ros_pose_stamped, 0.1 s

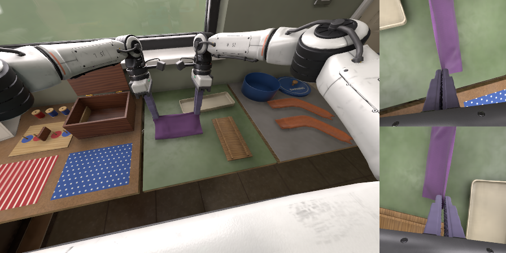R 545 -117 87, -21 11 -97, 98 2 -21, 6. L 546 68 91, -21 -11 -97, -98 2 21, 2. Base. Head -10 52. Camera 144 -13 499, 61 -11 -79, -17 -98 0
right_pose: {position: {x: 0.5452, y: -0.1175, z: 0.0874}, orientation: {x: -0.700, y: -0.704, z: 0.038, w: 0.114}}
right_gripper: {position: 0.0061}
left_pose: {position: {x: 0.5460, y: 0.0680, z: 0.0912}, orientation: {x: 0.698, y: -0.706, z: -0.037, w: 0.114}}
left_gripper: {position: 0.0020}
base: {forward: 0.0000, left: 0.0000, turn_left: 0.000}
head: {pan: -0.176, tilt: 0.908}

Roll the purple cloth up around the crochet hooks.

right_pose: {position: {x: 0.5542, y: -0.1175, z: 0.0761}, orientation: {x: -0.700, y: -0.705, z: 0.035, w: 0.110}}
right_gripper: {position: 0.0057}
left_pose: {position: {x: 0.5553, y: 0.0682, z: 0.0791}, orientation: {x: 0.698, y: -0.707, z: -0.036, w: 0.109}}
left_gripper: {position: 0.0041}
head: {pan: -0.177, tilt: 0.907}
